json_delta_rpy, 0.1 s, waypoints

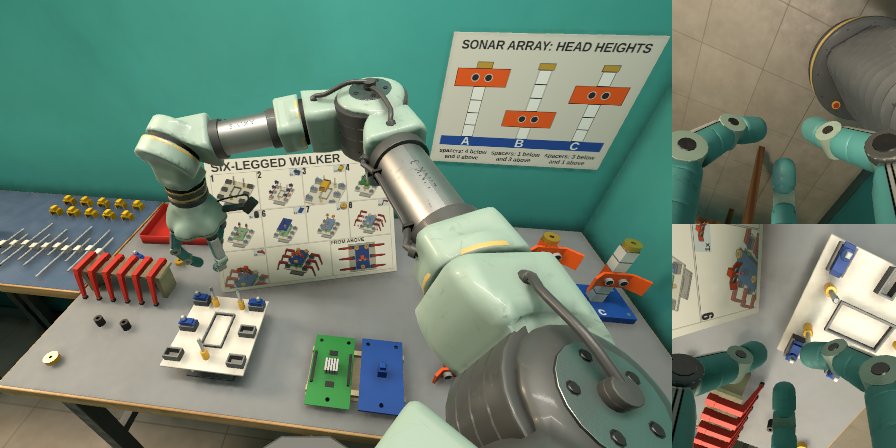R 564 -239 164, 9 -4 -99, -48 88 -8, 28, tips 0 -22 147, 19 11 146, -19 11 146. L 346 285 283, 0 0 -100, 0 -100 0, 30, tips 0 23 147, 20 -11 147, -20 -11 147. Base. Head -47 38. Camera 81 -66 603, 53 -58 -62, -74 -68 0

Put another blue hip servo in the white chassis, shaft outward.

{"right": {"position": {"x": 3.0, "y": 2.1, "z": -0.1}, "rotation": {"roll": -0.1, "pitch": 0.1, "yaw": 0.0}, "thumb": {"thumb_x": 0.0, "thumb_y": 0.2, "thumb_z": 0.0}, "index": {"index_x": -0.6, "index_y": -0.7, "index_z": -0.2}, "middle": {"middle_x": 0.6, "middle_y": -0.6, "middle_z": 0.2}}, "left": {"position": {"x": 2.9, "y": 2.0, "z": -1.7}, "rotation": {"roll": -0.1, "pitch": 0.1, "yaw": 0.0}, "thumb": {"thumb_x": 0.0, "thumb_y": -0.2, "thumb_z": 0.2}, "index": {"index_x": 0.3, "index_y": -0.3, "index_z": 0.1}, "middle": {"middle_x": -0.2, "middle_y": -0.3, "middle_z": 0.1}}, "base": {"forward": 11.1, "left": 22.0, "turn_left": -5.6}, "head": {"pan": 0.2, "tilt": 0.0}}
